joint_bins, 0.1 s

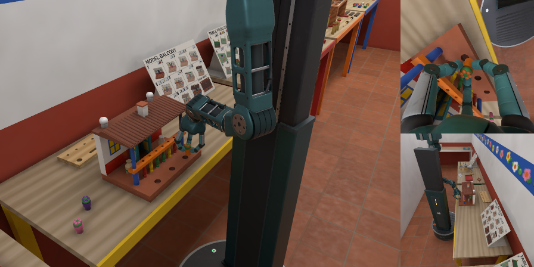R joints 102 -19 100 -28 -40 -127, 2 -267 84, 5 -20 -98, 73 67 -11, 23, tips 0 -19 152, 16 9 152, -19 11 152. Torso joints 836. Base. Camera 692 484 774, -60 -60 -53, -71 71 0

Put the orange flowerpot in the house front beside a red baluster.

128 132 122 126 130 130 14 128 128 128 128 128 128 128 128 128 128 128 128 128
